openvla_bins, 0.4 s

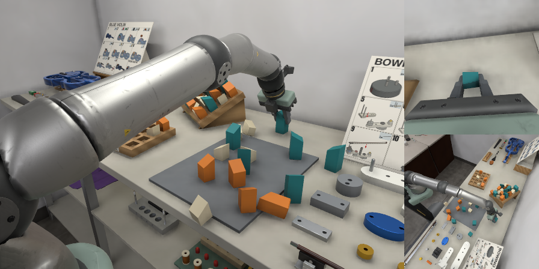R 275 -54 964, 39 64 67, 71 25 -65, 31. Base. Camera 406, -4 -91 -41

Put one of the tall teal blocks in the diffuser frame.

110 91 115 118 105 120 49 128 128 128
